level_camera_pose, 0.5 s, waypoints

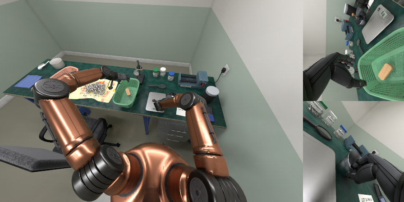R 161 763 544, 27 91 31, 60 -41 69, 0, tips 13 32 103, 17 44 105, 3 45 104, -11 50 102. L -227 589 605, -15 91 40, -94 0 -34, 56, tips 13 -5 105, 18 -74 106, 3 -73 105, -11 -74 103. Camera 1558, 0 82 57, 100 0 0
R540691386527591531560459569000t500500500i500500500m500500500r500500500 L443647401485591540406500466056t500500500i500500500m500500500r500500500

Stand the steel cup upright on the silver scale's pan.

R540686386522594527559465573000t502515494i499488495m500496498r500497499 Li500499500r500501500
